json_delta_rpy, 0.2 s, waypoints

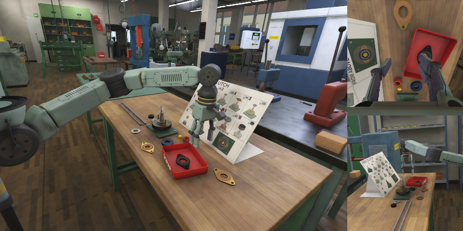R 803 -118 955, 0 0 -100, -100 -6 0, 68. Base. Camera 406 -575 1304, 46 80 -39, 87 -49 4

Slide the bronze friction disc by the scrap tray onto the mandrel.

{"arm": {"position": {"x": 5.5, "y": -58.2, "z": -10.5}, "rotation": {"roll": -0.2, "pitch": -0.3, "yaw": -0.1}}, "base": {"forward": -0.2, "left": 0.2, "turn_left": 0.0}}
